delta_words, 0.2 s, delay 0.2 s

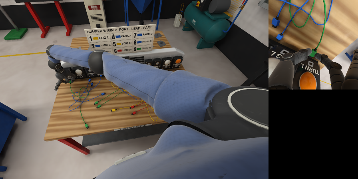R -577 814 701, -7 97 21, -82 7 -57, 65, tips 0 -16 177, 15 126 155, -15 16 179. Base. Head -30 53. Camera 1752, 0 80 60, 100 0 0

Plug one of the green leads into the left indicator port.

R left 19 up 1 away 13 tipaway 1 close 15t500508497i500500500m500487495 B500500500
